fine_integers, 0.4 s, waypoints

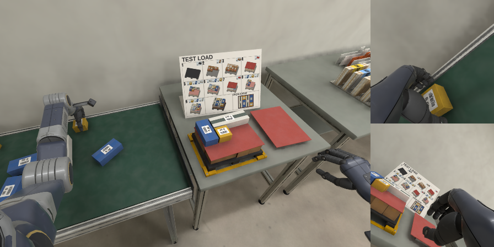R 431 -360 172, 64 30 -71, 64 30 71, 23, tips 15 28 125, 21 65 126, 4 65 125, -12 66 121, -28 67 110. L 630 579 36, -6 11 -99, -89 -45 0, 76, tips 15 -1 125, 21 -92 126, 4 -93 125, -13 -93 122, -28 -94 107. Base. Camera 113 11 643, 68 8 -73, 12 -99 0
43080,-35970,17227,13787,21780,9016,2266,1489,2771,12486,2117,6543,12572,385,6533,12519,-1242,6619,12124,-2779,6734,10959,62973,57941,3619,-26211,16097,1588,7639,1523,-87,12469,2119,-9190,12568,432,-9261,12511,-1301,-9298,12188,-2753,-9434,10731,0,0,0

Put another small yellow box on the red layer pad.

43092,-35988,17212,13794,21781,9020,2253,1488,2784,12485,2115,6548,12571,390,6456,12525,-1245,6624,12121,-2774,6662,10961,62981,57993,2875,-26206,16086,1573,7643,1526,-81,12468,2115,-9207,12567,436,-9278,12512,-1298,-9314,12187,-2750,-9438,10753,1,7,2
